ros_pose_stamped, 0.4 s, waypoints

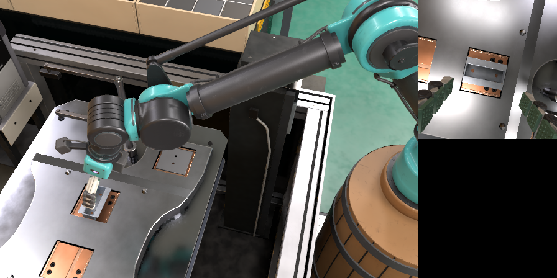R 959 240 122, 27 0 -96, 1 -100 0, 95. Camera 582 677 990, 16 -58 -80, -96 -26 0
pose: {position: {x: 0.9590, y: 0.2403, z: 0.1223}, orientation: {x: -0.990, y: -0.004, z: -0.138, w: 0.000}}
gripper: {position: 0.0953}

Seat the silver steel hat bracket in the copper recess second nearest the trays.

pose: {position: {x: 0.9306, y: 0.2277, z: 0.1657}, orientation: {x: -0.990, y: -0.004, z: -0.138, w: 0.001}}
